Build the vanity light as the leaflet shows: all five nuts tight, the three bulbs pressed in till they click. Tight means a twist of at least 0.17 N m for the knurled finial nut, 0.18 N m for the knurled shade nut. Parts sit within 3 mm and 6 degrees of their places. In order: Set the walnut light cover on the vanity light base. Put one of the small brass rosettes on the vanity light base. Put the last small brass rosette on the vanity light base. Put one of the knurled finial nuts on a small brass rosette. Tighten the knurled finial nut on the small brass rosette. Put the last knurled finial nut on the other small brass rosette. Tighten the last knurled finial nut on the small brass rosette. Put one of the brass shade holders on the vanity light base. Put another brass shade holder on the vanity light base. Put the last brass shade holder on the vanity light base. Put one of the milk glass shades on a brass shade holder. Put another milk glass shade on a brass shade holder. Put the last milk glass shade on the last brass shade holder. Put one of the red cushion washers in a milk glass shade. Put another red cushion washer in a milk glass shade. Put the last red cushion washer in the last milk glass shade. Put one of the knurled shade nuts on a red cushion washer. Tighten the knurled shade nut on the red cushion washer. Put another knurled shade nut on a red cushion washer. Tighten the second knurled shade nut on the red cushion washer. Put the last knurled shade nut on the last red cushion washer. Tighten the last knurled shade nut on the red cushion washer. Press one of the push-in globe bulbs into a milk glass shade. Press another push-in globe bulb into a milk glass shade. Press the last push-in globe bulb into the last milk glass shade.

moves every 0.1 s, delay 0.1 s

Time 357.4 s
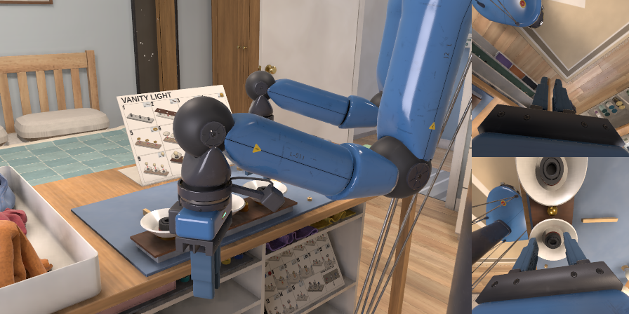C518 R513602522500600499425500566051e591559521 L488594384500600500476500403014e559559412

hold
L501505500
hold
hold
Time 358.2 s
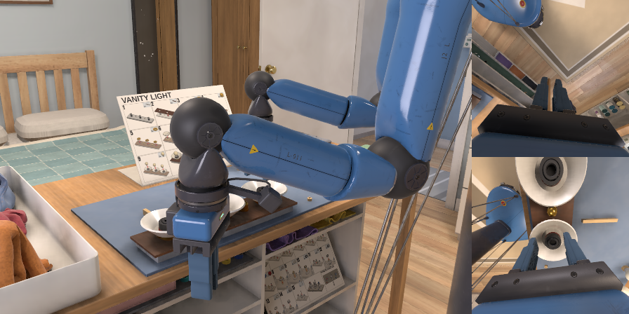C518 R513603522500600499425500566051e591559521 L488594384500600500476500403014e559559412

R497506530500486500500
R496510543500480500500
R494511552500477500500
R493510557501475500500
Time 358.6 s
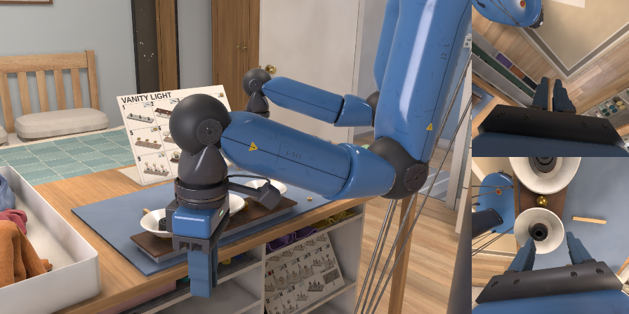C518 R511602535500600499413501550062e589559522 L488593384500600500476500403014e559559412

R493510559501473500500
R493511559501473500500
R493511559501473500500
R493510560501473500500
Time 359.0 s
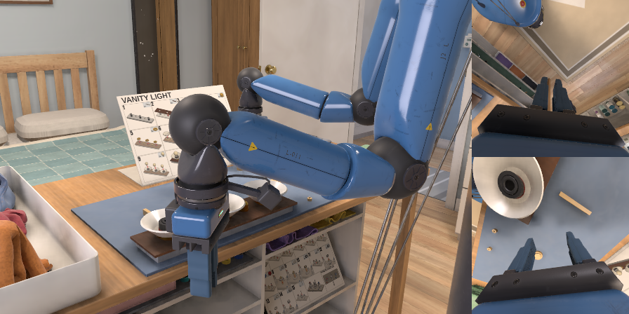C518 R508605561500600499401501512062e580558528 L487593384500600500476500403014e559559412

R493510560501473500500
R493510559501473501500
R493510559501473501500
R493510557501474500500
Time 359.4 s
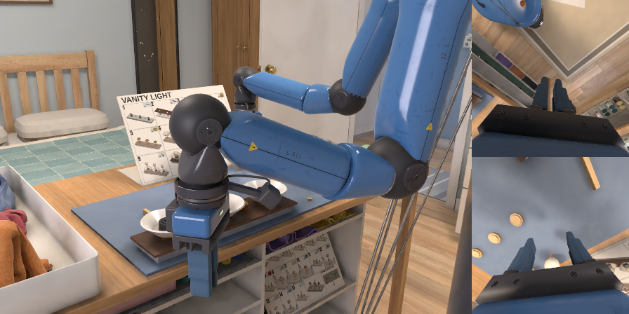C518 R505607584500600499403500475062e570553540 L488593384500600500476500403014e559559412

R494509550501477500500
R495508541501482500500
R496507528501489500500
R498506516501494500500
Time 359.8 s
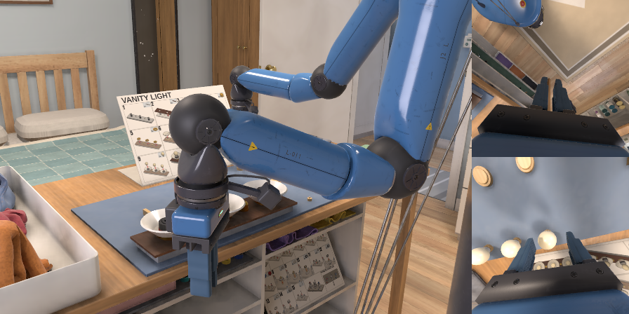C518 R503609609500600500420500440062e560545555 L487593384500600500476500403014e559559412

R499506507
hold
R500505500
hold
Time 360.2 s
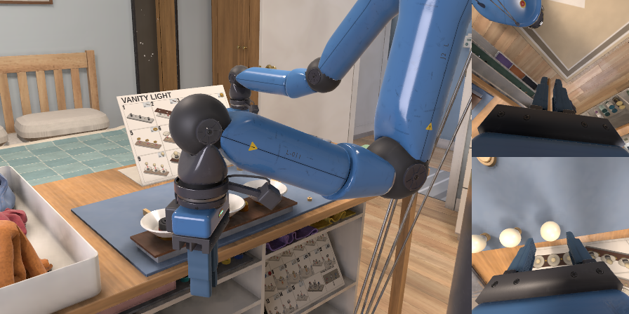C518 R502609614500600500424500435062e558543558 L487593384500600500476500403014e559559412

hold
hold
hold
R500513499
R501522498
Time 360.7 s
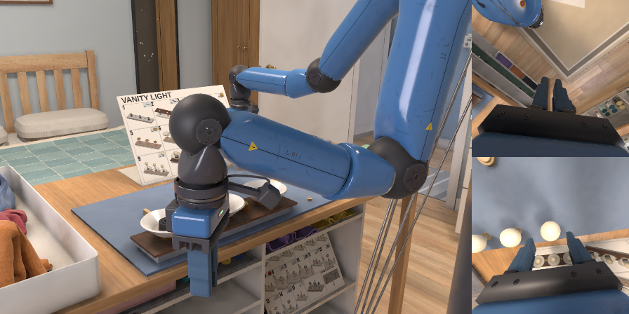C518 R502609614500600501424501435062e559543558 L487593384500600500476500403014e559559412

R501529498
R501533499
R501528500
R501519500
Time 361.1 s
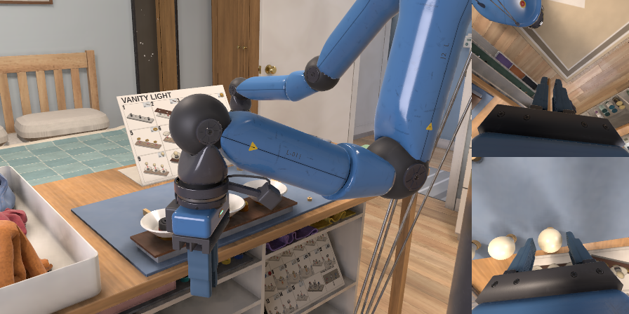C518 R502620613501600500424501435062e557542559 L487593384500600500476500403014e559559412

R500511500
R500507500
hold
R500506500500500500460
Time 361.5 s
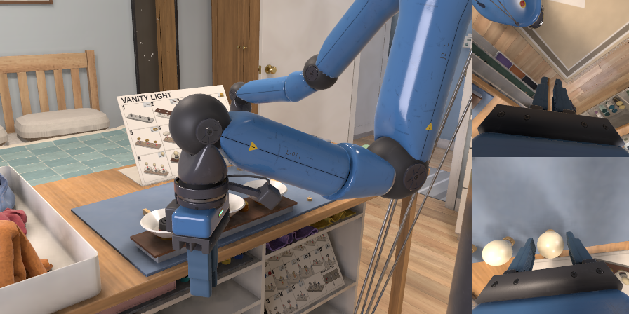C518 R502622613500600501424501435062e557541559 L487593384500600500476500403014e559559412

R500506500500500500460
R500505500500500500460
R500505500500500500460
R500506500500500500490
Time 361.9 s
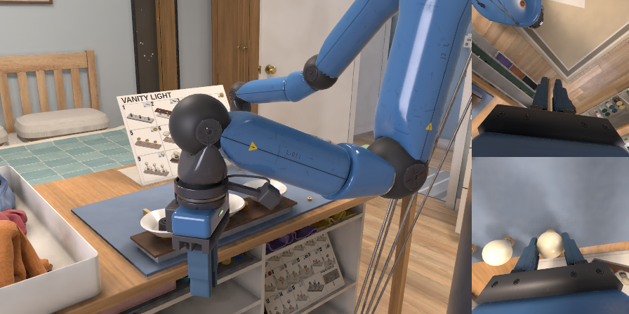C518 R502622613500600501424501435046e557541559 L487593384500600500476500403014e559559412

R500506500500500500490
R500505500500500500490
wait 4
R501506500
hold
hold
hold
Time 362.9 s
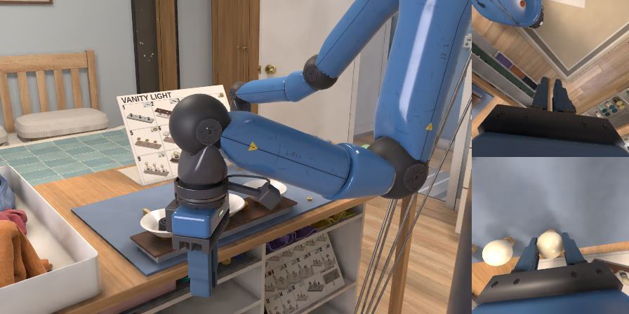C518 R502622613500600500424501435046e557541559 L487593384500600500476500403014e559559412

hold
R500498500
R499490498
R497480492
R495475484
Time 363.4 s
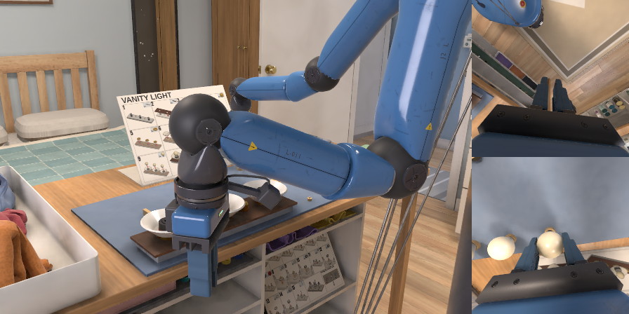C518 R502617612500600501424501435046e558542558 L487593384500600500476500403014e559559412

R491481472
R486491461499500500500
R483498452
R481502447
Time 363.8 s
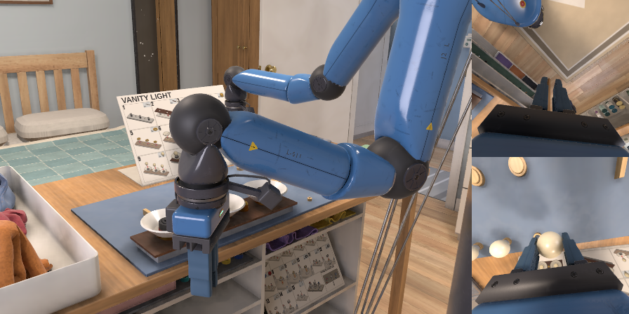C518 R497608599500600501424500435046e560547550 L488593384500600500476500403014e559559412

R480503444
R479502444
R480502444
R480502443
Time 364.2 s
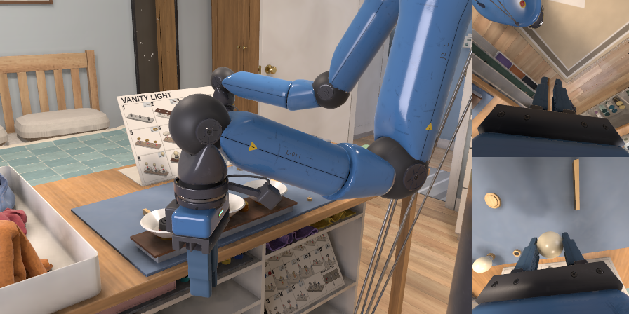C518 R489606577500600501424501435046e560550540 L487593384500600500476500403014e559559412

R479502444
R479502444
R480503444
R480502444
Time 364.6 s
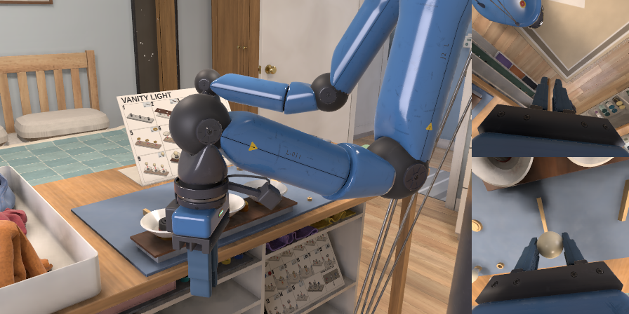C518 R479605548500600501424501435046e557550531 L487593384500600500476500403014e559559412

R479501444
R480502444
R480502444
R480502444
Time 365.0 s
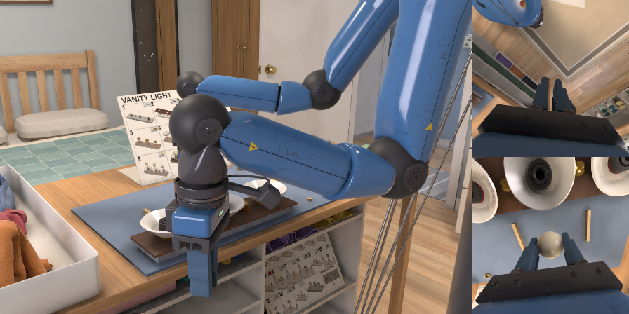C518 R471603526500600501424501435046e551547523 L487593384500600500476500403014e559559412

R479502445
R480502446
R483502451
R485502458
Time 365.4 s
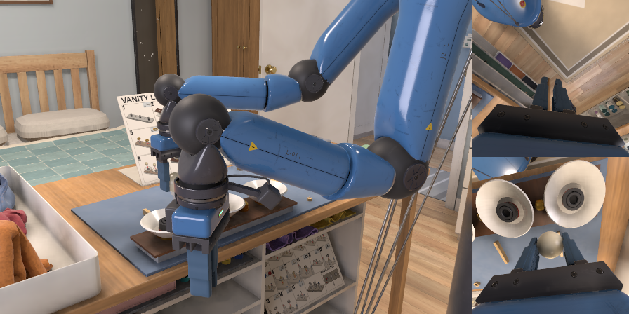C518 R461602499500600500424501435046e541540513 L487593384500600500476500403014e559559412

R488503468
R491505476
R495510486
R498513495
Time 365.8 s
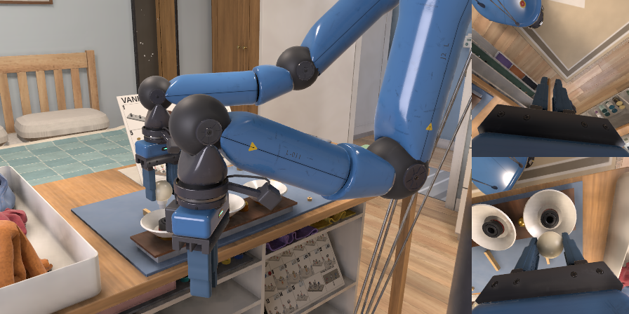C518 R456601485500600500424500435046e533532505 L487593384500600500476500403014e559559412

hold
hold
R501506500
hold
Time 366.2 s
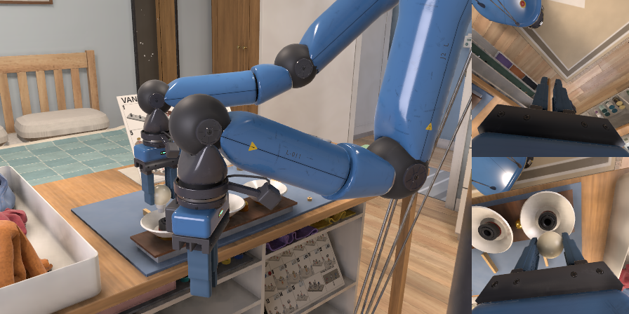C518 R456603485500600500424500435046e532531504 L487593384500600500476500403014e559559412

hold
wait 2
R504507495
R509509490
R511511489
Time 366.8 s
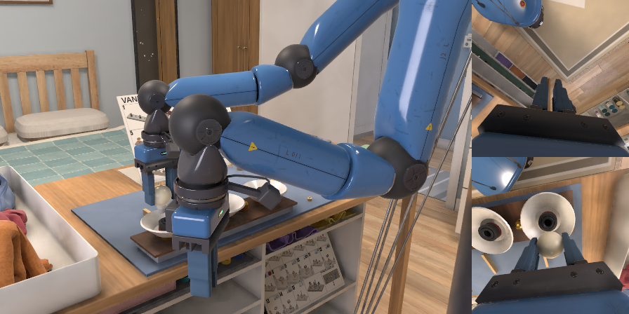C518 R457603484500600500424500435046e533531504 L487593384500600500476500403014e559559412

R509513491
R505515495
R501516499
R500515500
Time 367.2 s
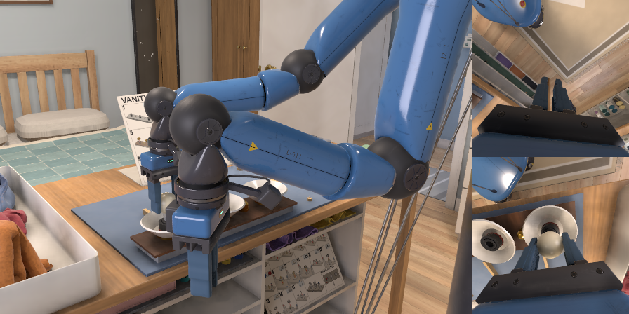C518 R460606480500600500424500435046e535534502 L488593384500600500476500403014e559559412

R500513500
hold
R500509500
hold
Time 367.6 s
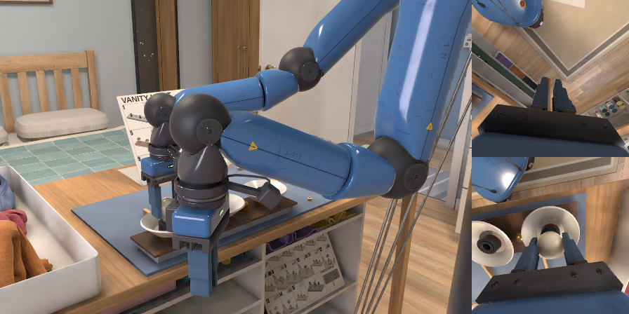C518 R460609480501600500424501435046e534533502 L488593384500600500476500403014e559559412

hold
R500506500
R500504500
hold
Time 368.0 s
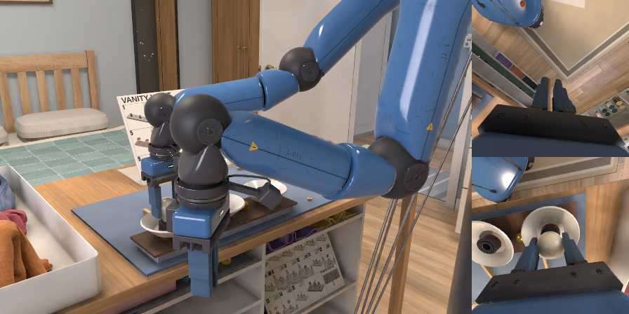C518 R460609480500600500424500435046e534533502 L488593384500600500476500403014e559559412

hold
hold
R500504500500500500516
hold
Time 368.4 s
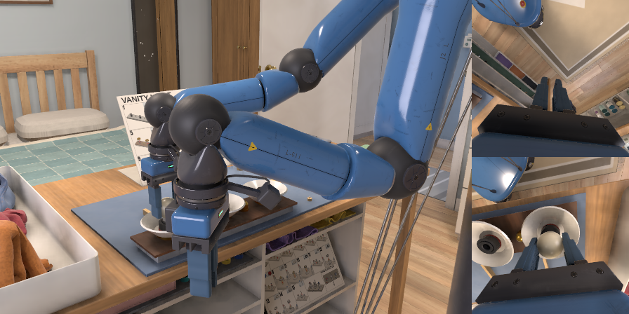C518 R460609480500600500424500435046e535533502 L487593384500600500476500403014e559559412

hold
hold
hold
hold
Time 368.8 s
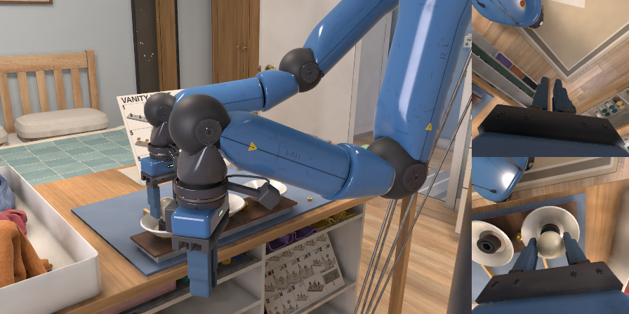C518 R460608480500600500424500435058e535533502 L487593384500600500476500403014e559559412

hold
hold
R500499500
R500490500
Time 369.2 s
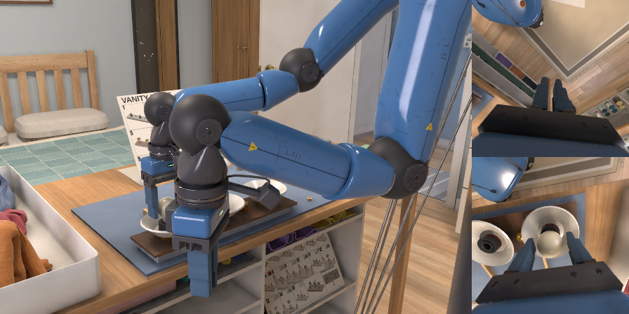C518 R460608480500600500424500435062e535533502 L487593384500600500476500403014e559559412

R500477500
R502468502
R506469511
R510477522500500500500
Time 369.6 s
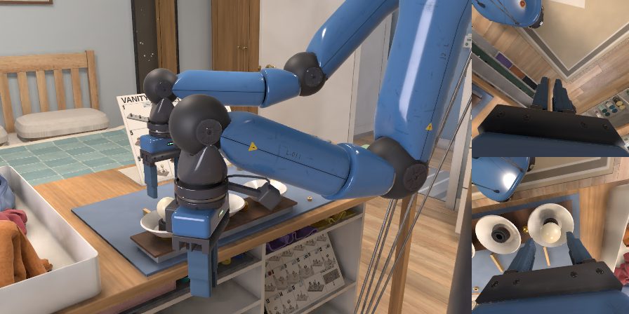C518 R461594481500600500424500435062e537535503 L487593384500600500476500403014e559559412

R514492534
R517505543
R520512549
R522514553
